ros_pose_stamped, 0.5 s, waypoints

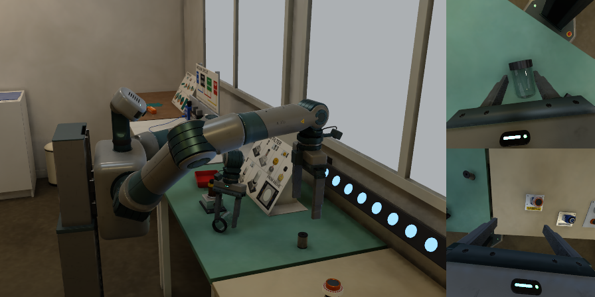R 540 -480 338, 0 0 -100, 0 -100 0, 128. L 437 44 29, -16 -15 -98, -71 70 1, 70. Base. Camera 39 -1575 890, 22 92 -31, 97 -23 0
right_pose: {position: {x: 0.5403, y: -0.4803, z: 0.3382}, orientation: {x: -1.000, y: 0.000, z: 0.001, w: 0.001}}
right_gripper: {position: 0.1280}
left_pose: {position: {x: 0.4366, y: 0.0437, z: 0.0288}, orientation: {x: 0.384, y: -0.917, z: 0.037, w: 0.102}}
left_gripper: {position: 0.0704}
base: {forward: 0.0000, left: 0.0000, turn_left: 0.000}

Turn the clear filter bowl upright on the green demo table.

right_pose: {position: {x: 0.5401, y: -0.4807, z: 0.3379}, orientation: {x: -1.000, y: 0.000, z: 0.000, w: 0.000}}
left_pose: {position: {x: 0.4351, y: 0.0404, z: 0.0248}, orientation: {x: 0.359, y: -0.851, z: 0.147, w: 0.353}}
base: {forward: 0.0000, left: -0.0001, turn_left: 0.000}
